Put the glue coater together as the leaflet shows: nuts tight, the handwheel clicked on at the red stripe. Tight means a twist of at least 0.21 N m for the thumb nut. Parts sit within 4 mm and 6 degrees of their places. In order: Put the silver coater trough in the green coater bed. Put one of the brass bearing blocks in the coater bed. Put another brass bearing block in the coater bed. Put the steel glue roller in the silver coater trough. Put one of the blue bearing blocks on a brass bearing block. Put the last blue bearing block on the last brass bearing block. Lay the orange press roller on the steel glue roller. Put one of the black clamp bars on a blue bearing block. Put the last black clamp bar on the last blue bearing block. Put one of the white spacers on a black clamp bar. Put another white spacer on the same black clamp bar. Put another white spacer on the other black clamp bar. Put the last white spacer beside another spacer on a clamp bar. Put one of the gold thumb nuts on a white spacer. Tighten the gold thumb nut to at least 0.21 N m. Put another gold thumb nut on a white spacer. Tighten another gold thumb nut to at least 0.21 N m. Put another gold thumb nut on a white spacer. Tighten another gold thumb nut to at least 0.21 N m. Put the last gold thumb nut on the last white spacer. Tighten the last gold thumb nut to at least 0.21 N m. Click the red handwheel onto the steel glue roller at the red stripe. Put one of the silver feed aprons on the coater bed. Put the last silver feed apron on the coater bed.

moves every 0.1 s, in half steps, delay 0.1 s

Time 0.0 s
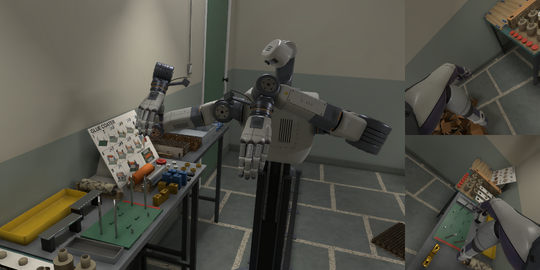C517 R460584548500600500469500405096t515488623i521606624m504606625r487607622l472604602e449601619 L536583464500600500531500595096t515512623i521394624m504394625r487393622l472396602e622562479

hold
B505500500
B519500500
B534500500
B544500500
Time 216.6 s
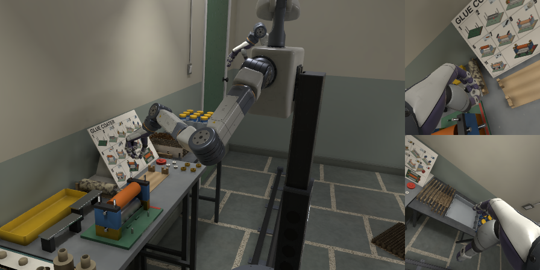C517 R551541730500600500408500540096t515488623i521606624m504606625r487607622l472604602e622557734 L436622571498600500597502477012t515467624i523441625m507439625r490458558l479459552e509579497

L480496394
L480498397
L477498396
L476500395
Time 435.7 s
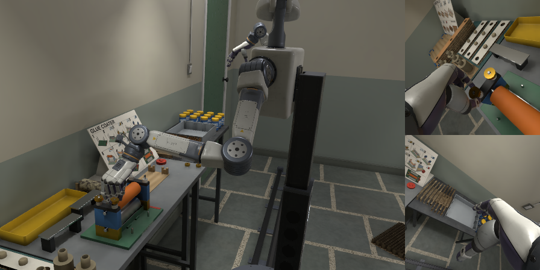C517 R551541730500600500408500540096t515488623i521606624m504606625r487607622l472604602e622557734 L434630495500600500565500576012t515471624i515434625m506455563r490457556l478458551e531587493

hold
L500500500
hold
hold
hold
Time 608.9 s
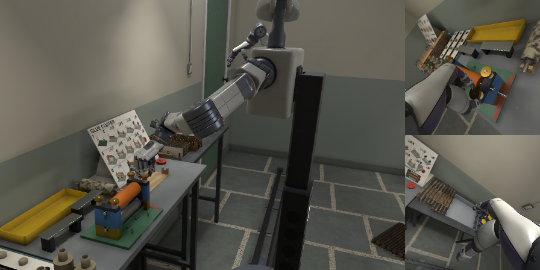C517 R551541730500600500408500540096t515488623i521606624m504606625r487607622l472604602e622557735 L450629545500600500580500560013t514473624i516435625m507455569r490458562l479460556e504557487

Lt496484497i505515496
Lt497482497i505515496
Lt498481497i504516496
Lt500481497i501516496
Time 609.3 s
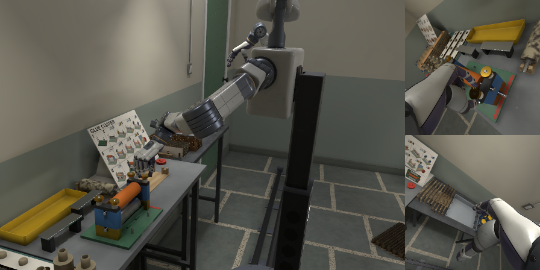C517 R551541730500600500408500540096t515488623i521606624m504606625r487607622l472604602e622557735 L450629545500600500580500560009t505471624i526438625m507455569r490458562l479460556e504557487

Lt502482497
Lt496497500i502501500
Lt495500500i504498500
Lt497502500
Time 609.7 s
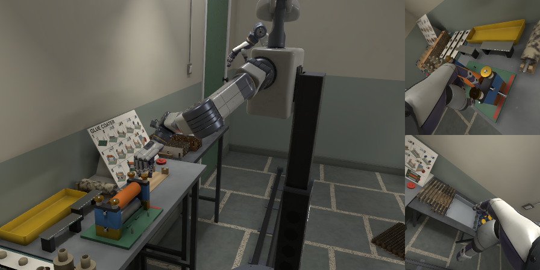C517 R551541730500600500408500540096t515488623i521606624m504606625r487607622l472604602e622557735 L450629545500600500580500560005t498468624i530440625m507455569r490458562l479460556e504557487

Lt503505500i498494500
Lt511508500i490492500
Lt516508500i484492500
Lt515504499i487497499
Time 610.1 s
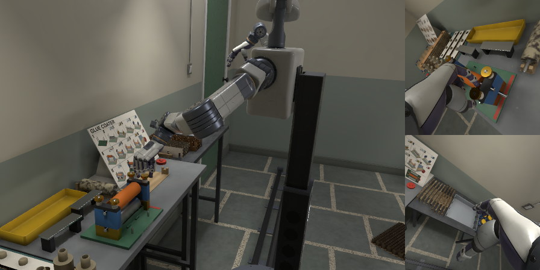C517 R551541730500600500408500540096t515488623i521606624m504606625r487607622l472604602e622557735 L450629545500600500580500560016t508475624i522432626m507455569r490458562l479460556e504557487

Lt509498499i493503499
Lt503490498i499511498
Lt501485497i501515497
Lt498485497i502514497
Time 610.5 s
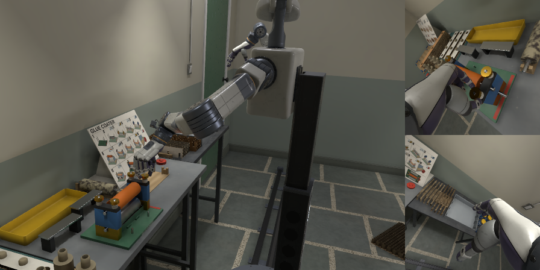C517 R551541730500600500408500540096t515488623i521606624m504606625r487607622l472604602e622557735 L450629545500600500580500560014t515474624i515435625m507455569r490458562l479460556e504557487

Lt498486497
Lt497486497i503514496
Lt497485497i505514496
Lt496484496i505515495
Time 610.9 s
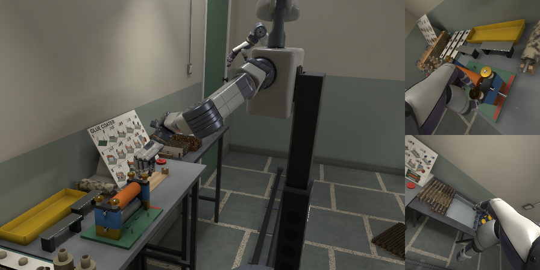C517 R551541730500600500408500540096t515488623i521606624m504606625r487607622l472604602e622557735 L450629545500600500580500560013t512473624i517435625m507455569r490458562l479460556e504557487

Lt497483496i505515495
Lt498482497i503516496
Lt499481497i502516496
Li499516496
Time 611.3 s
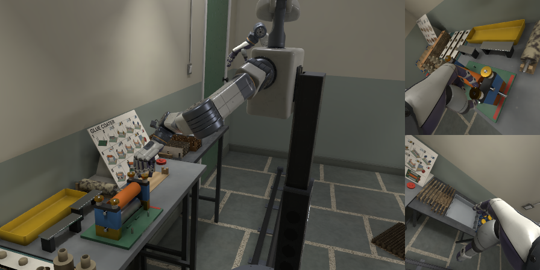C517 R551541730500600500408500540096t515488623i521606624m504606625r487607622l472604602e622557735 L450629545500600500580500560008t504470624i526438625m507455569r490458562l479460556e504557487

Lt496495500i503503500
Lt496499500i504500500
Lt496500500i504498500
Lt500503499i500496499
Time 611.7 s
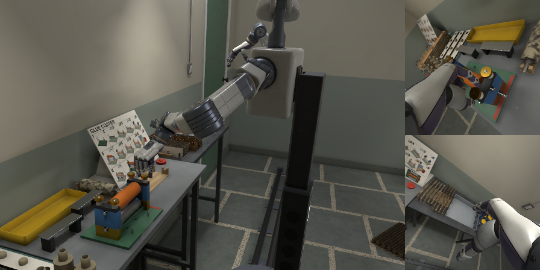C517 R551541730500600500408500540096t515488623i521606624m504606625r487607622l472604602e622557735 L450629545500600500580500560006t498468624i532440625m507455569r490458562l479460556e504557487

Lt507507500i493493500
Lt514509500i486492500
Lt517507500i485494500
Lt512500499i491500499
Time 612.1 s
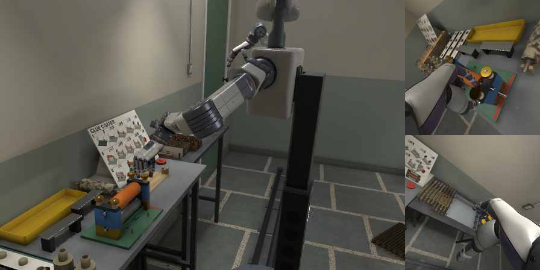C517 R551541730500600500408500540096t515488623i521606624m504606625r487607622l472604602e622557735 L450629545500600500580500560018t511476624i519431625m507455569r490458562l479460556e504557487

Lt506492498i497508498
Lt502486497i501514497
Lt501484497i502515497
Lt497486497
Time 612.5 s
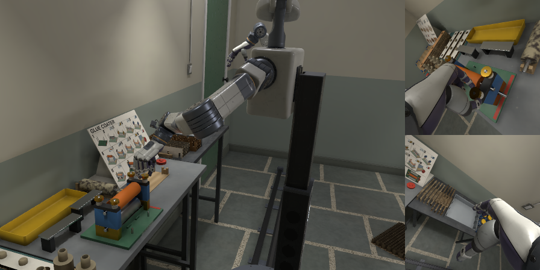C517 R551541730500600500408500540096t515488623i521606624m504606625r487607622l472604602e622557735 L450629545500600500580500560014t516474624i515434625m507455569r490458562l479460556e504557487

Lt497485497
Lt496485497i503514496
Lt497484497i505515496
Lt496483497i505516496
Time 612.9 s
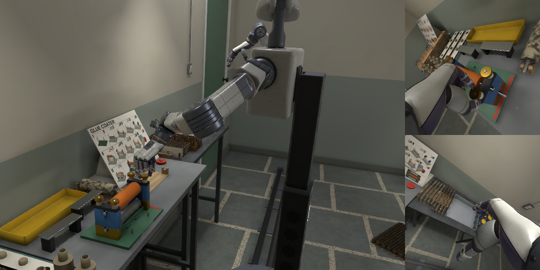C517 R551541730500600500408500540096t515488623i521606624m504606625r487607622l472604602e622557735 L450629545500600500580500560013t512474624i518435625m507455569r490458562l479460556e504557487

Lt496482497i504516496
Lt498481497i502516495
Lt500481497i500516495
Li498515495
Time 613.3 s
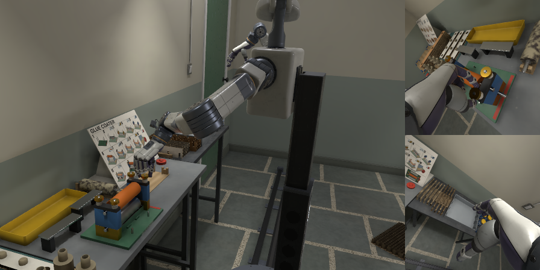C517 R551541731500600500408500540096t515488623i521606624m504606625r487607622l472604602e622557735 L450629545500600500580500560006t502469624i527439625m507455569r490458562l479460556e504557487

Lt497498500i504501500
Lt496501500i505499500
Lt498503500i503497500
Lt504506500i496494500
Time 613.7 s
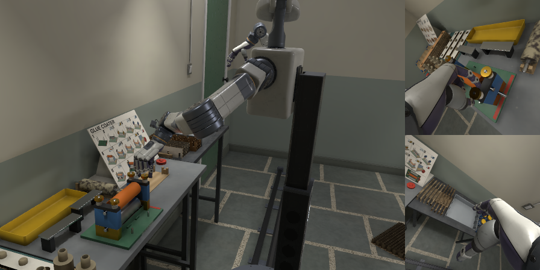C517 R551541730500600500408500540096t515488623i521606624m504606625r487607622l472604602e622557735 L450629545500600500580500560006t498468624i532439625m507455569r490458562l479460556e504557487

Lt512508500i489492500
Lt516507500i484493500
Lt513503499i488497500
Lt507496499i494504499
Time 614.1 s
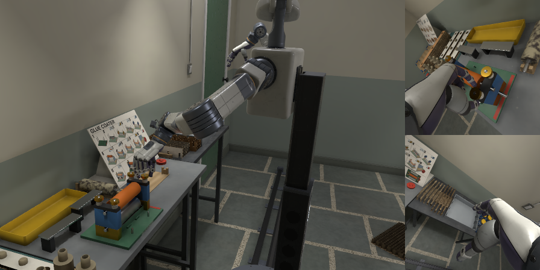C517 R551541730500600500408500540096t515488623i521606624m504606625r487607622l472604602e622557735 L450629545500600500580500560018t514476624i516431625m507455569r490458562l479460556e504557487

Lt503488498i500512498
Lt502485497i502515497
Lt498486497i502514497
hold
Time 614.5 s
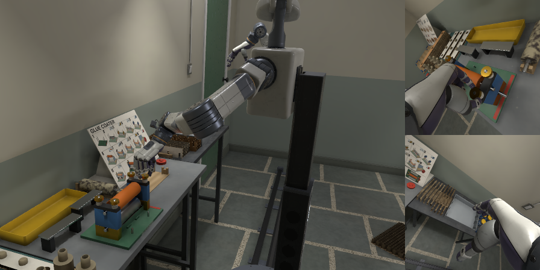C517 R551541730500600500408500540096t515488623i521606624m504606625r487607622l472604602e622557735 L450629545500600500580500560013t516473624i515435625m507455569r490458562l479460556e504557487

Lt496486497i503514496
Lt496485496i504514495
Lt496484496i505515495
Lt498483497i505515496
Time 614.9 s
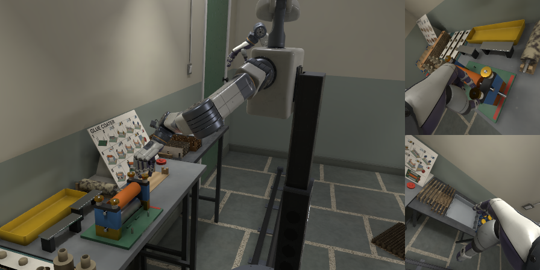C517 R551541730500600500408500540096t515488623i521606624m504606625r487607622l472604602e622557735 L450629545500600500580500560011t509472624i520436625m507455569r490458562l479460556e504557487

Lt499482497i504515496
Lt500482498i501515496
Lt502483498i498515496
Lt497497500i503502500
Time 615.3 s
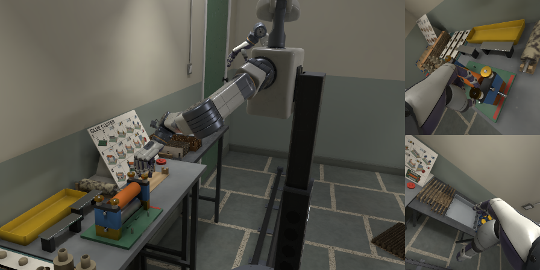C517 R551541730500600500408500540096t515488623i521606624m504606625r487607622l472604602e622557735 L450629545500600500580500560004t501467624i528441625m507455569r490458562l479460556e504557487

Lt496501500i505499500
Lt496502500i504497500
Lt501505500i499495500
Lt509508500i492492500
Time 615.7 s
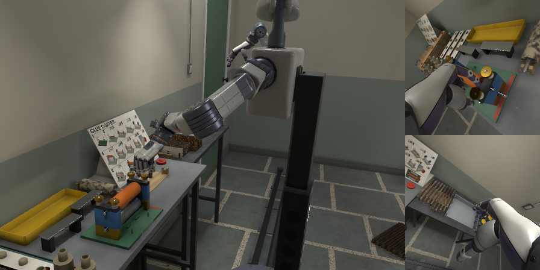C517 R551541730500600500408500540096t515488623i521606624m504606625r487607622l472604602e622557735 L450629544500600500580500560008t498470624i532438625m507455569r490458562l479460556e504557487

Lt515508500i485492500
Lt516505500i486495500
Lt510499499i491502499
Lt505491498i498509498
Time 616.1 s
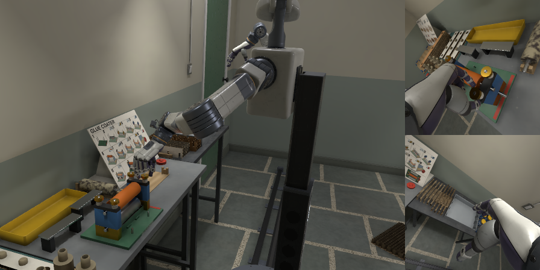C517 R551541730500600500408500540096t515488623i521606624m504606625r487607622l472604602e622557735 L450629545500600500580500560018t515476624i515431625m507455569r490458562l479460556e504557487

Lt501485497i501515497
Lt498486497i502514497
hold
Lt497486496i503513496
Lt496485497i504514496
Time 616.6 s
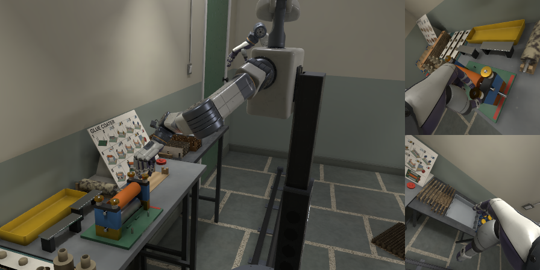C517 R551541730500600500408500540096t515488623i521606624m504606625r487607622l472604602e622557735 L450629545500600500580500560013t515473624i515435625m507455569r490458562l479460556e504557487

Lt496484497i505514496
Lt496483497i505515496
Lt498482497i504515496
Lt499482497i502516496
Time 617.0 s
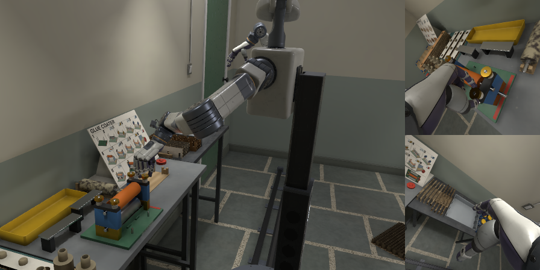C517 R551541730500600500408500540096t515488623i521606624m504606625r487607622l472604602e622557735 L450629545500600500580500560010t507471624i523437625m507455569r490458562l479460556e504557487

hold
L499502499t496496499i503503499
Lt496499500i504500500
Lt495500500i505498500
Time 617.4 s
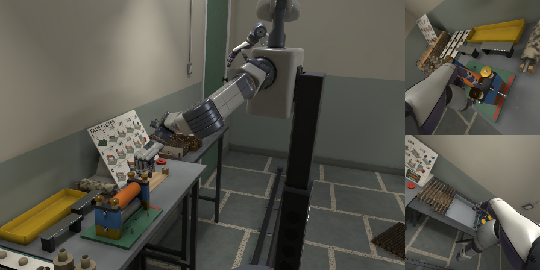C517 R551541730500600500408500540096t515488623i521606624m504606625r487607622l472604602e622557735 L450629545500600500580500560005t500468624i529441625m507455569r490458562l479460556e504557487

Lt499503500i501496500
Lt506507500i495493500
Lt514509500i487492500
Lt517507500i485494500
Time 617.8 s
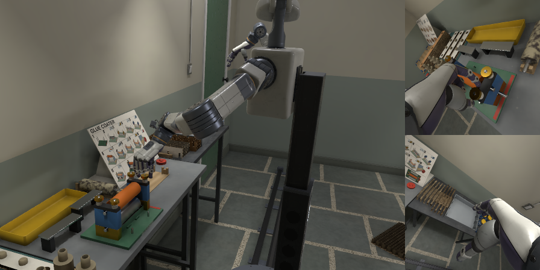C517 R551541730500600500408500540096t515488623i521606624m504606625r487607622l472604602e622557735 L450630545500600500580500560012t501472624i528435625m507455569r490458562l479460556e504557487

Lt513501499i489499499
Lt506494499i495506499
Lt502487498i500513498
Lt501484497i502515497
